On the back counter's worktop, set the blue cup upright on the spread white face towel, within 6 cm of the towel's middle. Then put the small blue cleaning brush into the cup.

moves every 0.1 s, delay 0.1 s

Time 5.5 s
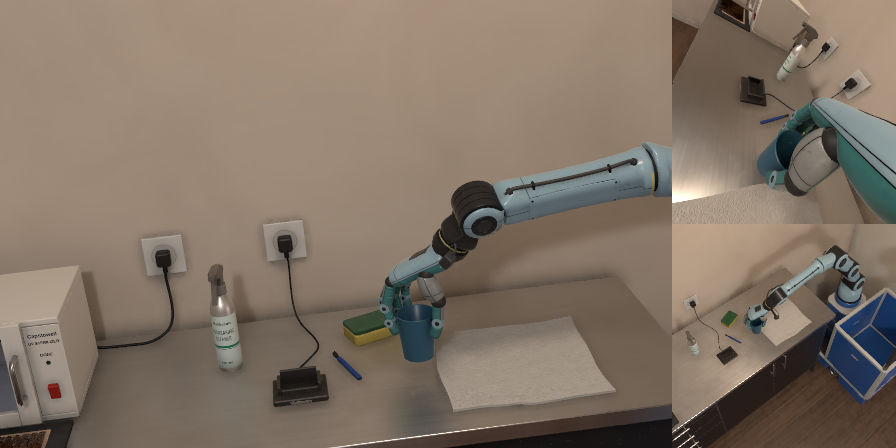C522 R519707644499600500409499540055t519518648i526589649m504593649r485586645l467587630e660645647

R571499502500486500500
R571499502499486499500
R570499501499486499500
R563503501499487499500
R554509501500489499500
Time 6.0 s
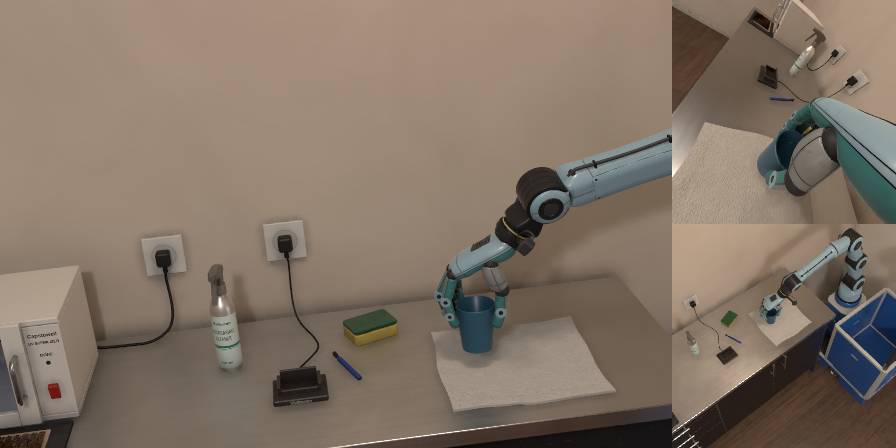C522 R546707646499600499402499522055t519518648i526589649m504593649r485586645l467587630e688633651

R537516501500492499500t499516498i499492499m501493499r500498499
R521522500
R509522500
R503519500
R501513500
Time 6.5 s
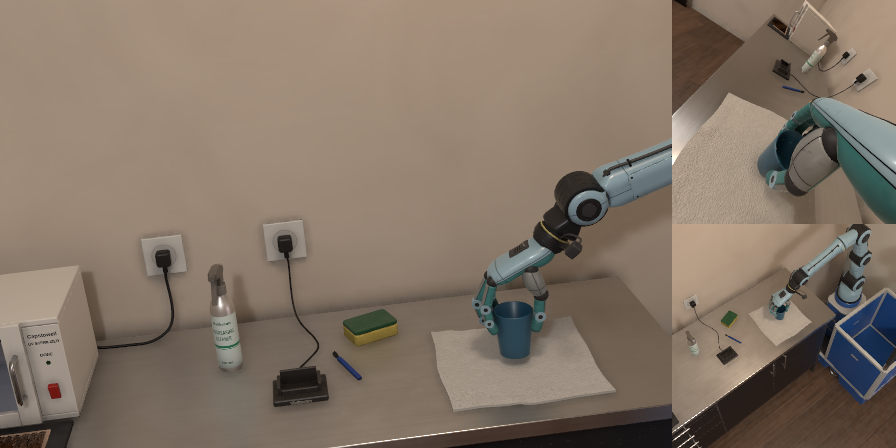C522 R558714646500600499401500513055t518518648i525589649m505593649r485586644l467587630e695632652

hold
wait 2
Rt499511499i499494499m500495499r500499500
R500499500t500503500i500498500m500498500r500499500
R500498500t500499500i500501500m500501500r500501500
R500497500l500501500
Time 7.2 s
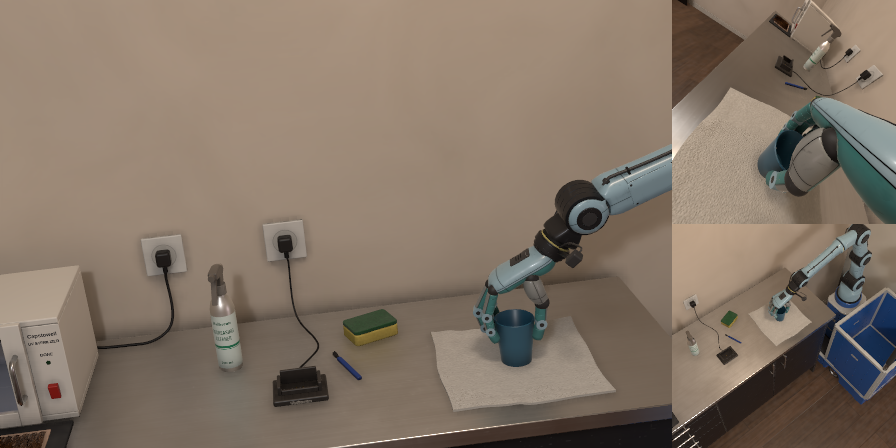C522 R558716647500600499401500513057t518516648i525590649m505593649r485586644l467587630e695632652

R500491500i500501500m500501500r500502500l500502500
R500483500t500499500i500501500m500501500
R500471500t500497500i500504500m500504500r500504500l500504500
R500463500t500494500i500509500m500507500r500509500l500508500
R500461500t500491500i500511500m500509500r500515500l500514500
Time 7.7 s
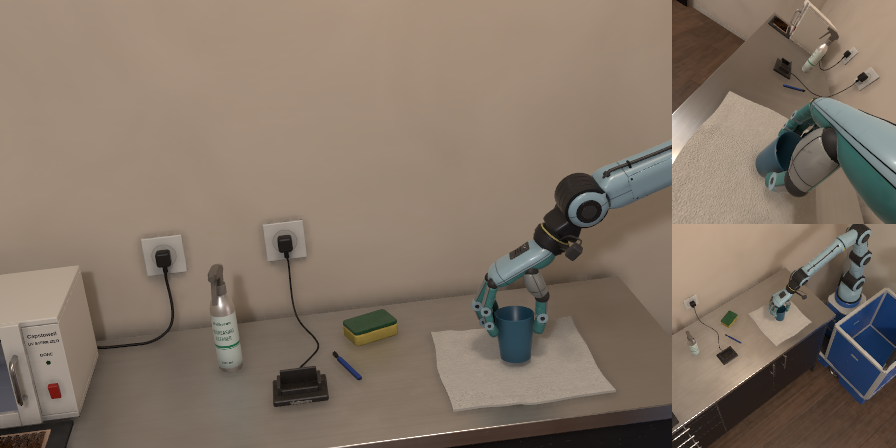C522 R558710647500600499401500513064t518513648i525594649m505597649r485590644l467591630e696631652

R500465500t500491500i500511500m500509500r500515500l500516499
R500476500t500491500i500510500m500510500r500513500l500514497
Ri500507500r500508500
Rm500503500
hold
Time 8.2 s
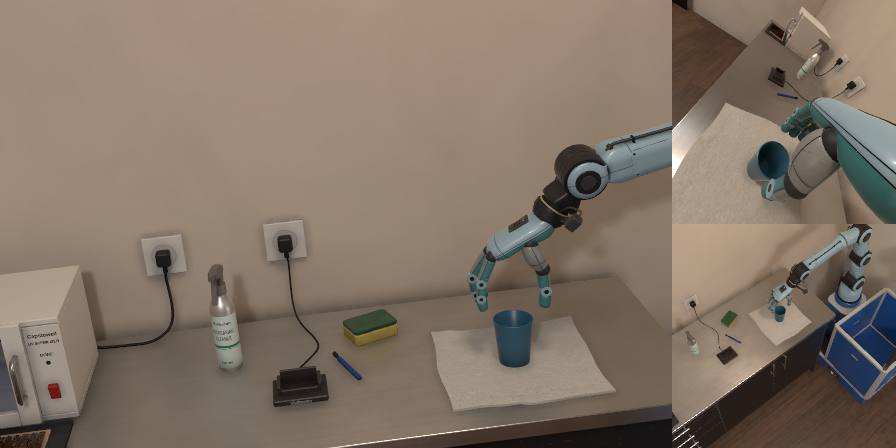C522 R558700647500600499401500513092t518501648i525610650m504611649r485610645l467609629e697631652

hold
hold
Rt500499500i499502500m500493499r500499500
Rt500495500i496507500m500472490r500480497l500496501
Rt500490500i494509500m502448464r502448476l505462499
Rt500489499i494508499m503454447r503445452l508439474
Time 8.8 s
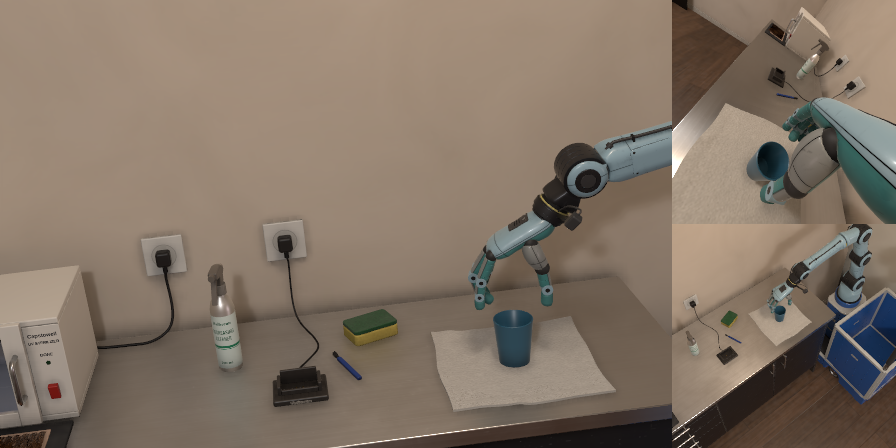C522 R558699647500600499401500513085t518494648i521618649m504576634r486582638l469594633e697631652

Ri497506498m503476459r503466443l505451447
Rr501490463l501482448
Rm500498492r501499485l499500473
Rm500500494r500500495l500503492
R499500500t500501500i499499500l501501496
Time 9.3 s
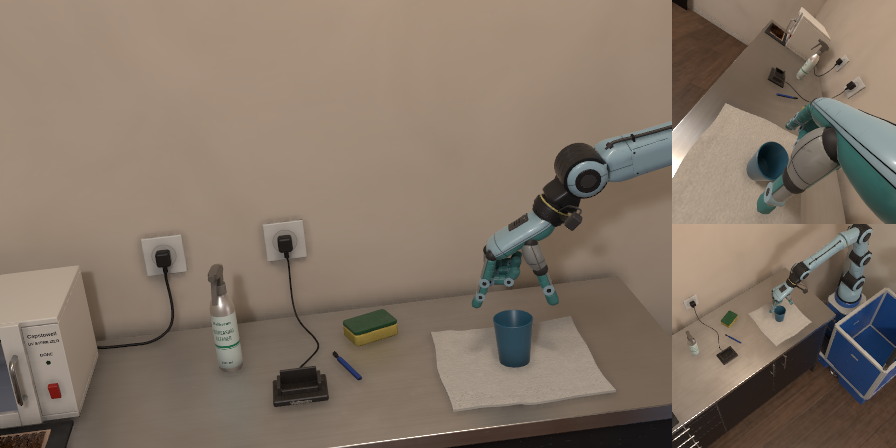C522 R558699647500600499401500513080t518487647i518620649m507551589r488548580l474546573e697631652

R492500502500499501500t500505501i499496500
R482500505t500508501i500493500
R470501509500498501500t500509501i500494499
R460502512500498502500t500510500
R451502515500497503500t500510500i500495499
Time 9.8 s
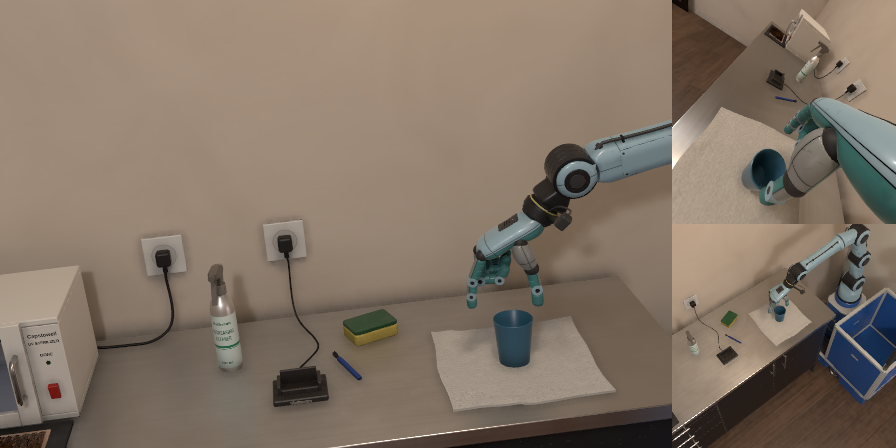C522 R551699648499600499401499511063t518499648i518609650m507552588r488548578l475547571e690632652

R446503517501497503500t500510500i500493500
R442504518501496503500t500509498i500490495
R441505518501496503500t500510492i500490489
R441507519500496504500t500510486i501491485
R442509518500497504500t501510483i501492486
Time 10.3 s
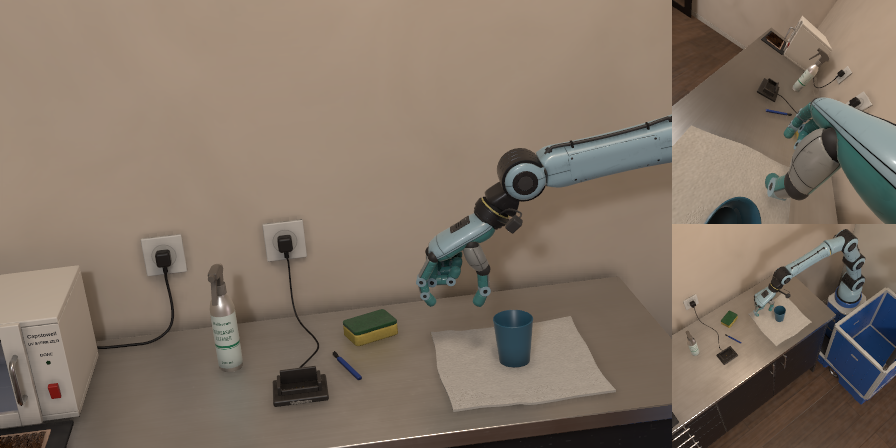C522 R528701654496600500400496506038t518517640i518593638m507552588r488548578l475547571e670640654

R443512518500497504500t501506488i501491492
R444514517t501506494i501491496
R445517517500497503500t501504498i501498499
R446520516500497503500t501507500i501497500
R448523516500497503500t499498502i500499500
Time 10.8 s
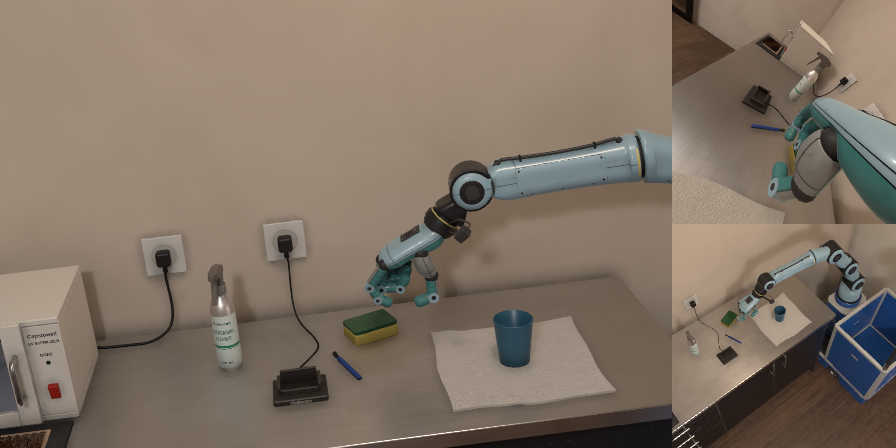C522 R505706660492600500400492502023t520527628i520583630m507552588r488548578l475547571e648652657

R449525516501498503500t500501499i501493499m500500499r500500499l500500499
R451527516501498503500t500501499i500498500m500500501r500500501l501500500
R453528515500498503500t501505499m500500501r500500501
R457528513500498503500t501501500i500499500
R462525511t500504499i500495498m500500497r500500497l500500498
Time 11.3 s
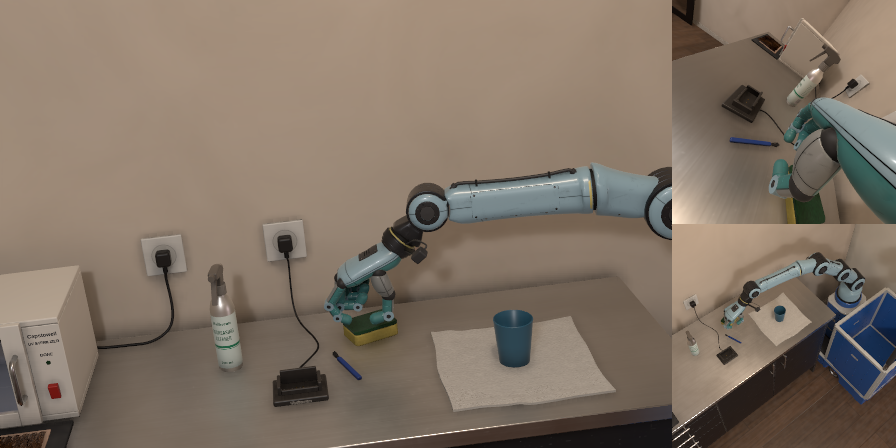C522 R485717666490599500401490499018t520530628i521579629m507552589r488548579l475547571e629670661

R470520508500499502500t500502500i500501500m500500499r500500499l499500500
R478516507m500500501r500500501l500500501
R487510504
hold
R497501501500500501500
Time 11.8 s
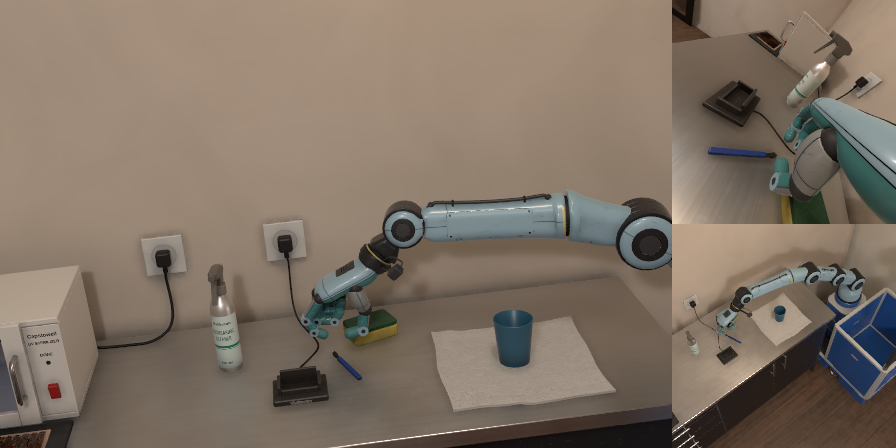C522 R476723668488599500401488498016t520532628i521580629m507552589r488548579l475547571e621681663

hold
hold
hold
R501506493t501503500i500497500
R501513486t500502499i500498499m500500499r500500499l500500499
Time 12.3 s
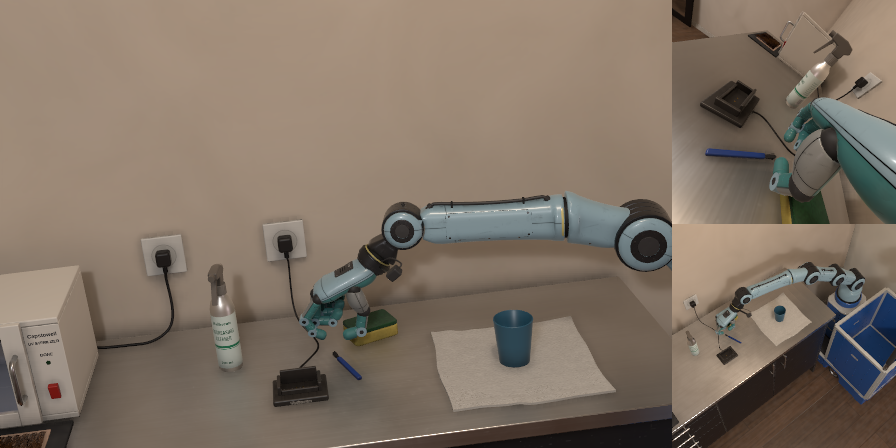C522 R476723668488599500401488498015t520532628i521580629m507552589r488548579l475547571e621681663

R501521481500499500500t500501500i500499500m500500499l500499500
R501526482t500499500i500499500m500501500
R501526488t500503499i500496499m500500499r500500499l500500499
R501521493t500500501i500499500m500500501r500500501l500501500
R500513498t500501500i500499500r500500501
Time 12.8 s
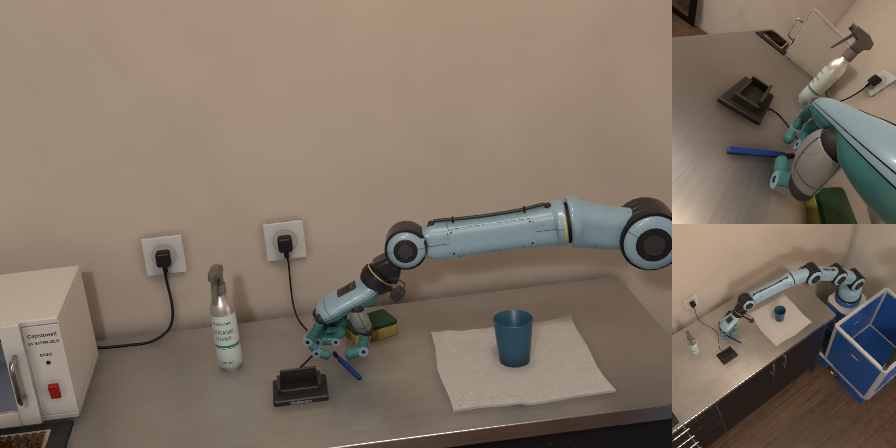C522 R476732662488599500401488497011t520535627i521576629m507552587r488548578l474546570e622679660

Rt501504499i501496499m500500498r500501498l501500498
Rt500499500i500499500m500500501r500501500l501500500
Rt500499502i499501501m500500501r500500501
Rt500497502i499502501
hold
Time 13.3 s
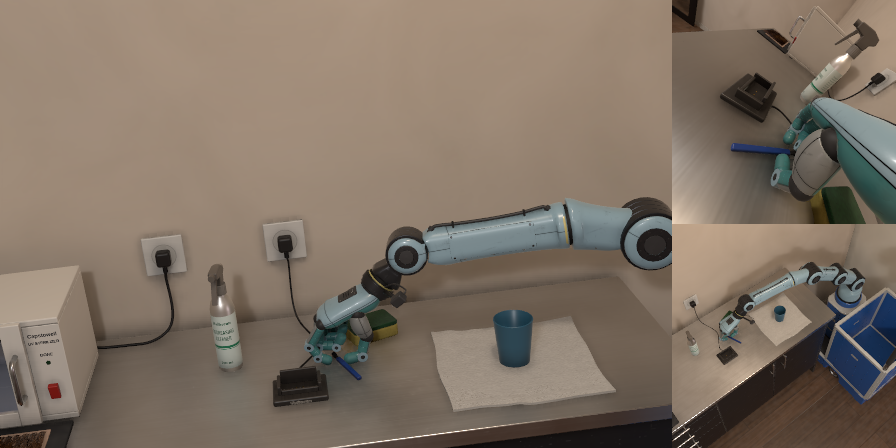C522 R476733662488599499401488497009t520537627i521576630m508552588r488548579l475547571e622679660

Rt500501501i500496500
Rt500503501i500495500
Ri500495500
Ri501495500
Rt501501501i501495500
Rt500502501i500495500
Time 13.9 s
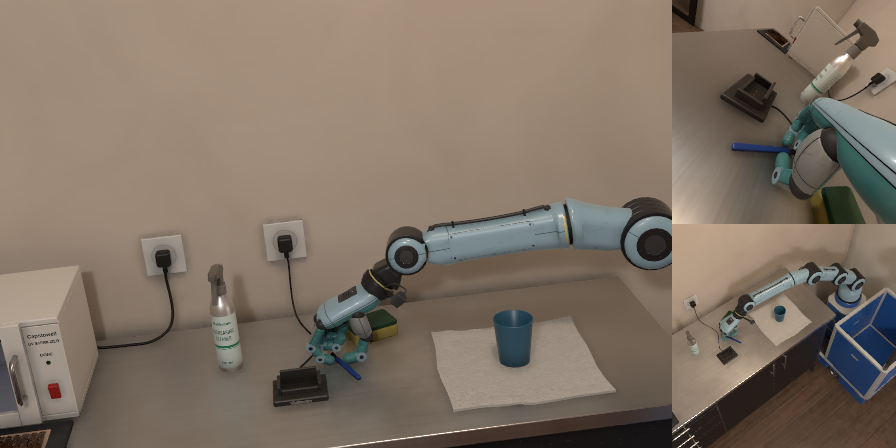C522 R476733662488599499401488497003t520540627i522570630m508552588r488548579l475547571e622679660

Rt500502501i500495500
Rt500503501i500497500
Rt501501500i501497498m500500499r500500499
Rt501504498i501495496m500500497r500500496l500500497
Rt501507497i502492495m500500496
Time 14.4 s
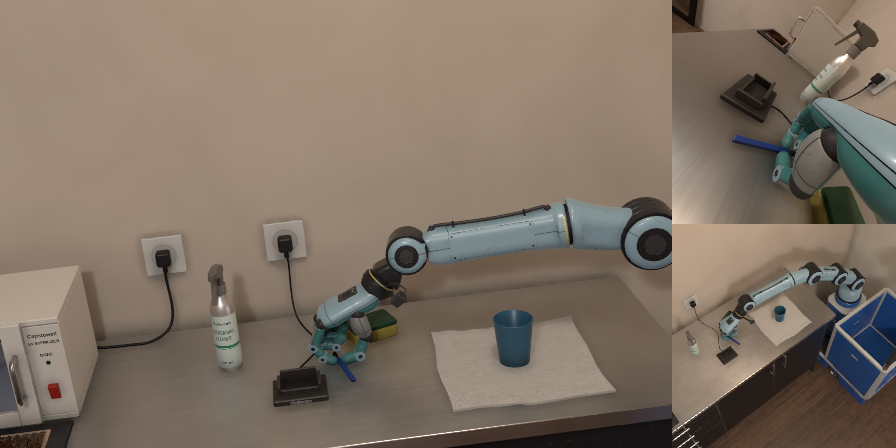C522 R476733662488599499401488497000t521541627i522566630m508552588r488548578l475547571e622679660

Rm500500496r500500496l501500497
Rt501507498i501492497m500500496r500500497l501501497
Rm500500496r500500497l501501497
Rm500500496r500500497l500501497
Rm500500496r500501497l500500497
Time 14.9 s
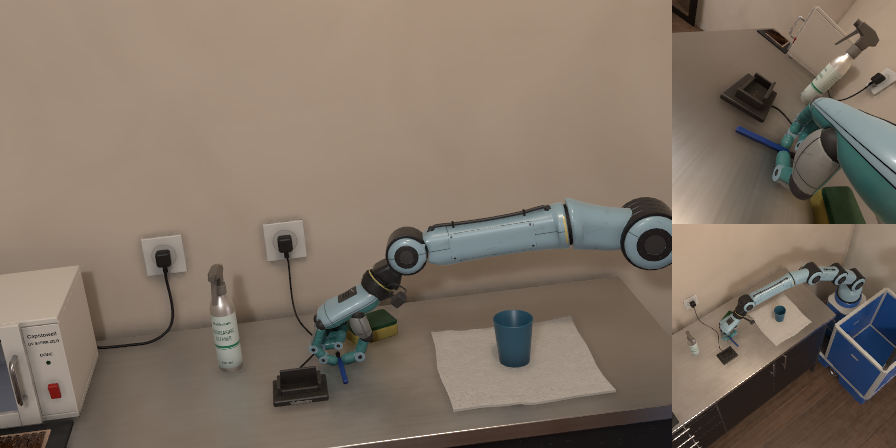C522 R476733662488599499401488497000t521542627i522565630m508552581r489548572l475548565e622679660

Rm500500496r500501497l500500497
hold
R500502500m500501498r499501497l500501498
R500498500
R500492500501500500500
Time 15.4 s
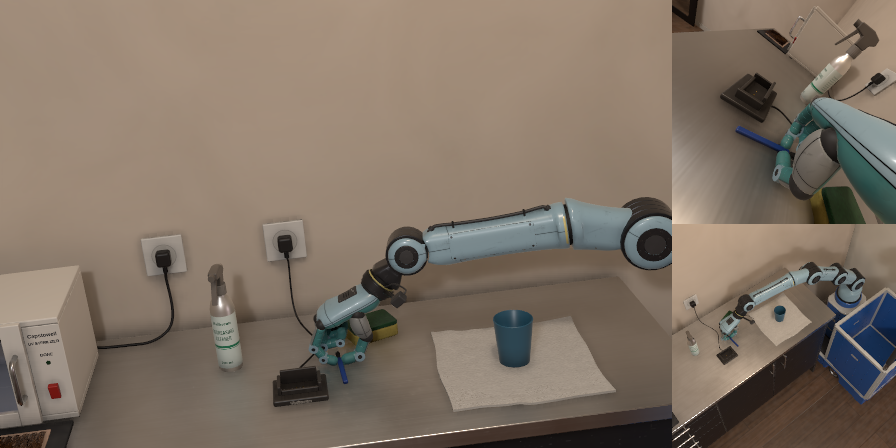C522 R476733662488599499401488497000t521542627i522565630m508553576r488549568l474549561e622679660

R501486500m500501499r500502499l500501500
R503478500503500501500
R508471498506500500500
R513465496509499500500
R524461493515499500500t501509496i502491495
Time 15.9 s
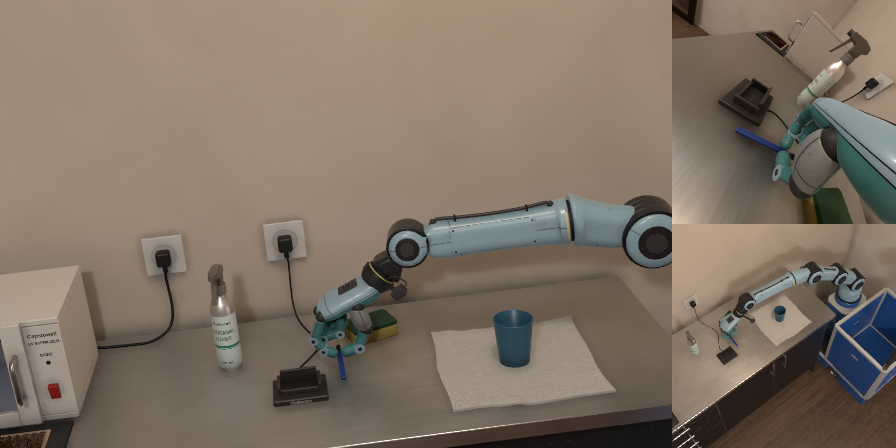C522 R478727662487599503401488496000t521542627i522565630m508554575r488551567l474550561e624676658

R534462491519499500500
R543463489523499500500
R547464488525499500500
R549464488527499500500
R549464488527499500500
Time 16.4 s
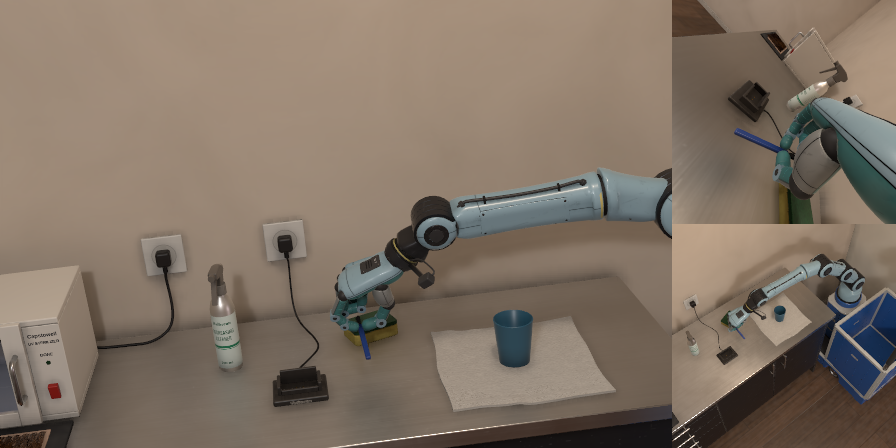C522 R492712660485594529401487491000t521542627i523565630m508554575r488551567l474550561e641659651

R550465488527499499500
R550465488527499499500e547465481
R551467488527499499500
R552470487527499499500
R554473487527499499500
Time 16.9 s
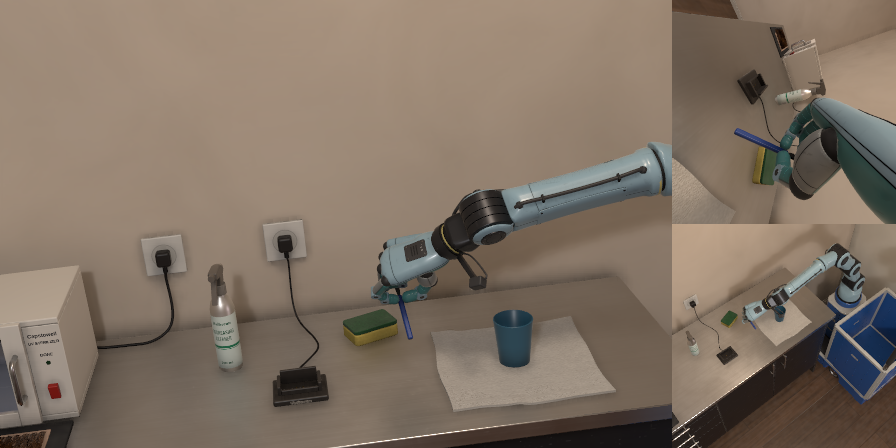C522 R512698658483578561402490485000t521542627i523565630m508554575r488551567l474550561e661645644

R556476488527500499500
R558480488527500500500
R560483488527500500500
R561487488526499500500
R560490489525499499500
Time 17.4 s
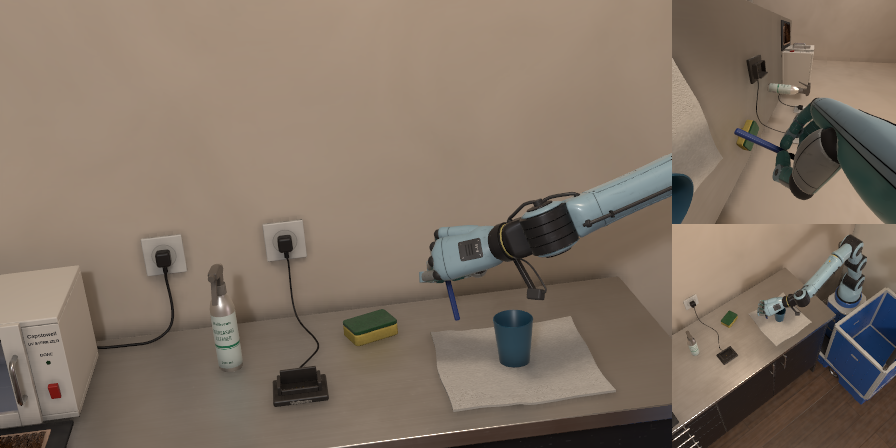C522 R534688655481550584402494481000t521542627i523565630m508554575r488551567l474550561e680636641

R555494490523500499500
R548496492520500499500
R538498494516500500500
R529498495512500500500
R518499497
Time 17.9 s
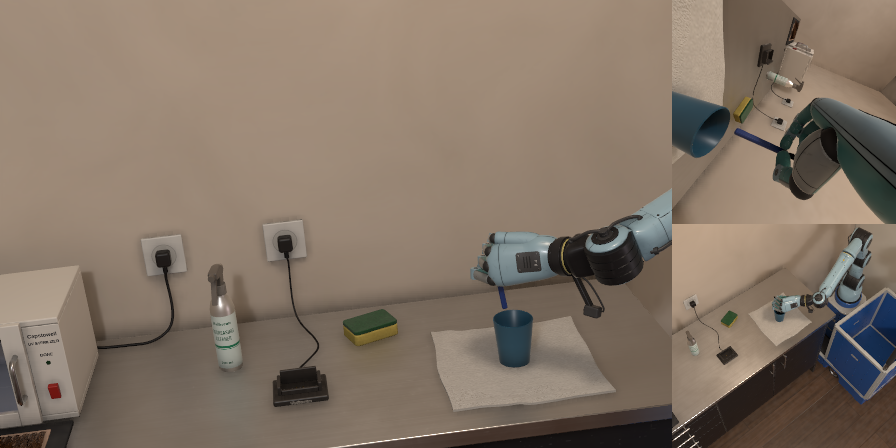C522 R554684653479525595402499479000t521542627i523565630m508554575r488551567l474550561e693633642

R509500498
hold
R501501500501501499500
hold
hold
